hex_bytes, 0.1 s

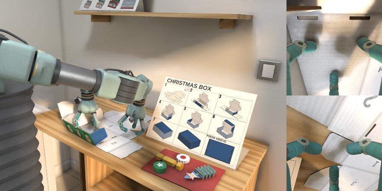R -38 509 1029, -17 98 13, -73 -21 65, 45, tips 0 -30 133, 26 15 133, -26 15 133. L -249 524 1087, 1 100 0, 20 0 98, 78, tips 0 52 146, 36 -21 145, -41 -24 145. Base. Camera 540, 1 31 95, 100 -3 0

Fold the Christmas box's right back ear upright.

7FC7F983A800800800B03800800800800800800800800800800800800800800800599800800800800800800800800800800800800
